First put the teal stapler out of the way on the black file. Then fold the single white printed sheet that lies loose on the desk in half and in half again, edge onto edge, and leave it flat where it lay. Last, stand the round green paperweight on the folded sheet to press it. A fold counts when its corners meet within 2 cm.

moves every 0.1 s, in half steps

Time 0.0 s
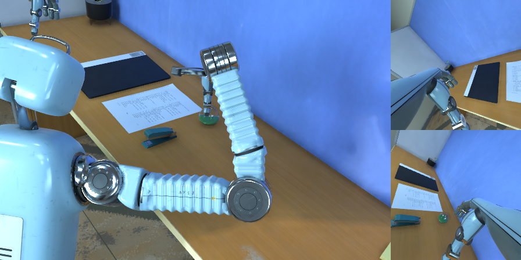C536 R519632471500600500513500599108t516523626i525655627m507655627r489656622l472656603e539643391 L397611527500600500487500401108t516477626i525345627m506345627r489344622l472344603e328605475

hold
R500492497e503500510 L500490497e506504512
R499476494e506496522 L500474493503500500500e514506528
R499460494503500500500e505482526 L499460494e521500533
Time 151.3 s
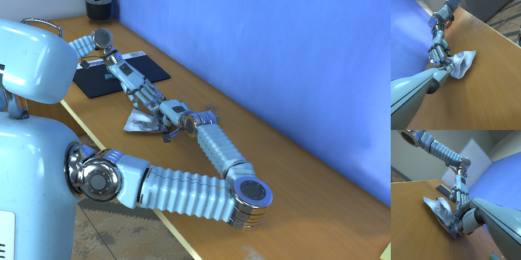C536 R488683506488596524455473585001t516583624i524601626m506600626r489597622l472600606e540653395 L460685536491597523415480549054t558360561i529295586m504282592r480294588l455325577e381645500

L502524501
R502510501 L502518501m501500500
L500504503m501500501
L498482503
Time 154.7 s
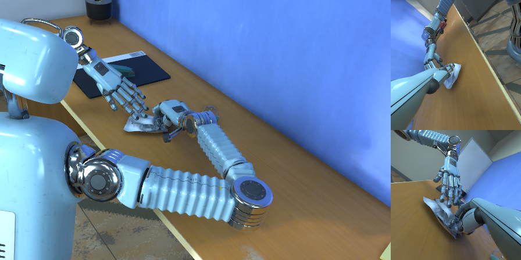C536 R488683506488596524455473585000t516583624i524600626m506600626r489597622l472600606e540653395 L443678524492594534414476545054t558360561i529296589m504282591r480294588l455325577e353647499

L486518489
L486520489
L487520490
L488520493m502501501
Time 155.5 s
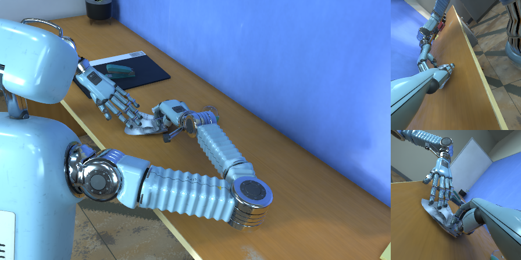C536 R488683506488596524455473585000t516583624i524600626m506600626r489597622l472600606e540653395 L439684521493594533414478545054t558360561i528297590m503281588r480294588l455325577e347652497

Lm503503506
hold
Li501498494m503503507
Li501498493m504504507
L497504498i501498492
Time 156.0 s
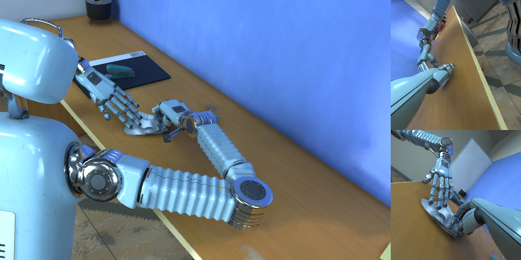C536 R488683506488596524455473585000t516583624i524600626m506600626r489597622l472600606e540653395 L439684520493594533414478545054t558360561i529296588m503281590r480294588l455325577e347652497

L494504495i501498494
L492504494i500500501m503503506
L492504494i500502504
L492504494i500502505m504503505
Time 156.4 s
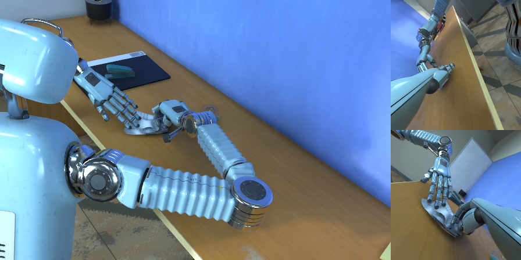C536 R488683506488596524455473585000t516583624i524600626m506600626r489597622l472600606e540653395 L437684519493594533414478545054t558360561i529296586m504282592r480294588l455325577e345652496

L492504494i500501502
Li500500501
Li500499499m504502503
Li500499499m503502502
hold
Lm503501502
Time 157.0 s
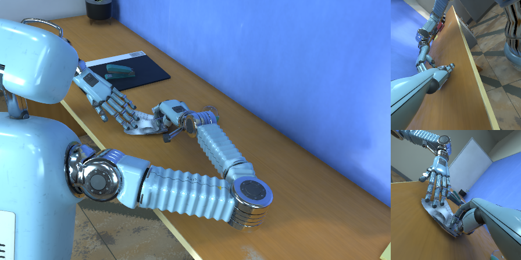C536 R488683506488596524455473585000t516583624i524600626m506600626r489597622l472600606e540653395 L436684518493594533414477545053t558360561i529295587m505283593r480294588l455325577e344652496

L500500500m503501502
L502488504499502504500m503501502
L503476510492500507500
L502480511483496510500m502501501
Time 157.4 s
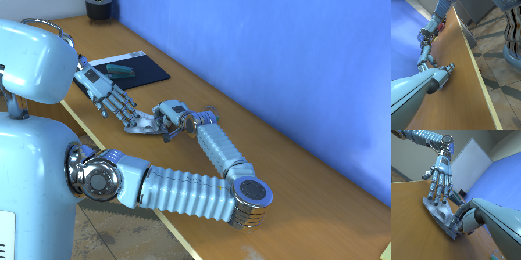C536 R488683506488596524455473585000t516583624i524600626m506600626r489597622l472600606e540653395 L436681519490595529414477546053t558360561i529295587m508284594r480294588l455325577e346650497

L500490510475494514500m499499499
L500496507472492514500m497498497
L498498506472492514500
L496508505480494510500
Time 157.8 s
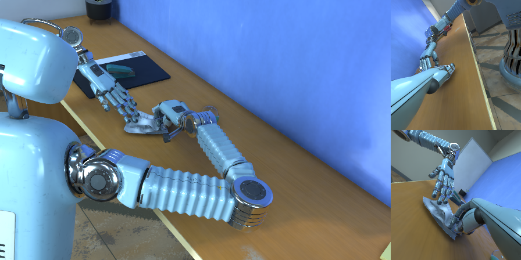C536 R488683506488596524455474585000t516583624i524600626m506600626r489597622l472600606e540653395 L435681520479597508414478546054t558360561i529295587m505282592r480294588l455325577e354647499

L500518503488496506500
L499524502
L500524503
L500518500
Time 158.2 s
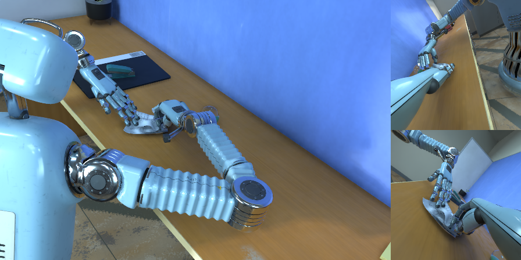C536 R488683506488596524455474585000t516583624i524600626m506600626r489597622l472600606e540653395 L435685520478597504414479546054t558360561i529295587m505281590r481293587l455325577e356650499

L500510500e497496500
L497506498m499501502
L495504494m499502503l501500500
L493504492r500501502
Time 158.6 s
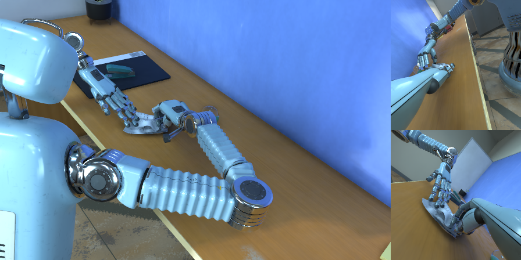C536 R488683506488596524455473585000t516583624i524600626m506600626r489597622l472600606e540653395 L435685519479598504414479546054t558360561i529295587m503281589r480293587l455325577e354650499

L493504492m500502504l501500500
L493504492m501503505
L492504491m502503506
Lm503503506r501502502
